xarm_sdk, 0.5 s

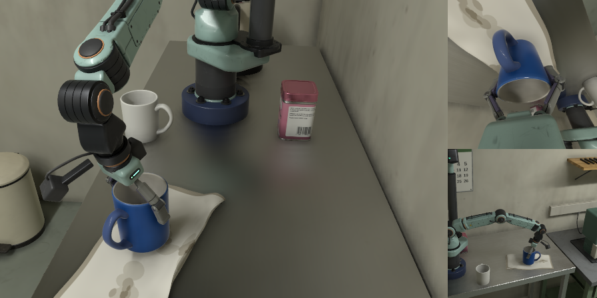R 388 278 76, -30 -5 -95, 18 -98 0, 78. Camera 613 697 470, -57 -62 -54, -74 67 2
arm.set_servo_cartesian([387.7, 278.5, 76.0, 180.0, 17.9, 10.3])
arm.set_gripper_position(717)

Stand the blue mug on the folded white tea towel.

arm.set_servo_cartesian([386.9, 279.0, 70.7, 180.0, 17.9, 10.3])
arm.set_gripper_position(570)
